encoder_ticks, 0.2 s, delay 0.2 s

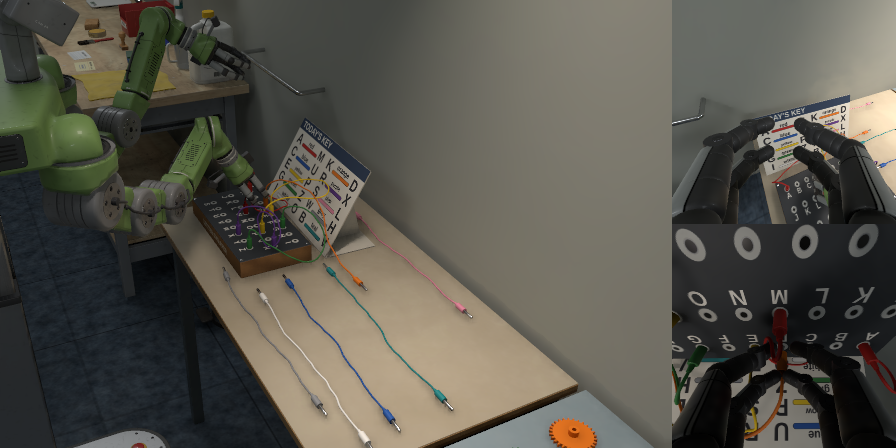R joints -50 55 2 50 9 -104 -10, 592 266 91, 51 0 -86, -1 100 -1, 13, tips 18 -14 146, 18 15 147, -18 6 147, -18 -11 147. L joints 40 21 82 37 92 -121 97, 615 403 418, 80 -32 -51, -37 -93 0, 21, tips 18 18 147, 18 -18 147, -18 -18 147, -18 19 146. Torso joints 631. Base. Camera -63 -1489 1051, 40 78 -49, 89 -45 1
1474,2670,2070,2614,2153,865,1933,13,18,-14,146,18,15,147,-18,6,147,-18,-11,147,2507,2291,2986,2467,3093,666,3154,21,18,18,147,18,-18,147,-18,-18,147,-18,19,146,631,0,0,2048

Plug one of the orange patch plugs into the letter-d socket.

1477,2683,2045,2578,2131,919,1922,13,18,-14,146,18,15,147,-18,-8,140,-18,3,140,2506,2298,2978,2464,3090,669,3151,20,18,18,147,18,-18,147,-18,-18,147,-18,19,147,631,0,0,2048
